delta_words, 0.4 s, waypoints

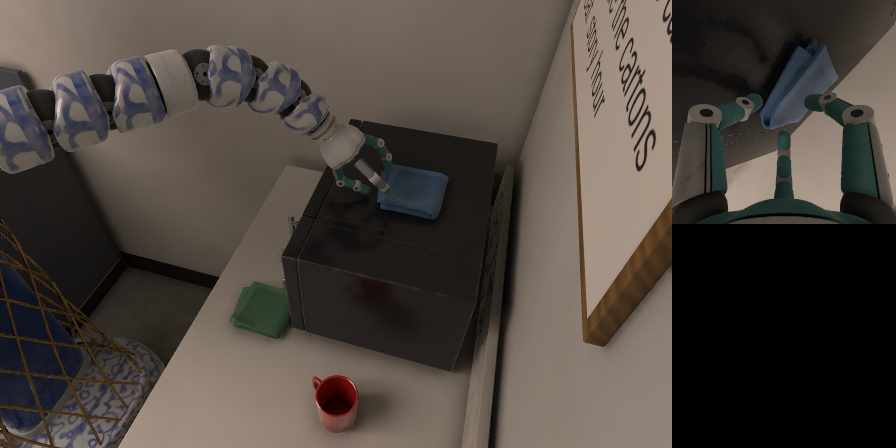R 76 630 704, 66 75 -7, 74 -67 -11, 55, tips 0 -36 146, 30 18 146, -30 18 146. Camera 946, -1 73 68, 100 1 0

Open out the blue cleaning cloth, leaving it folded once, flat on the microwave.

R right 6 down 8 near 2 tipaway 0 open 4t500499500i502501500m498501500
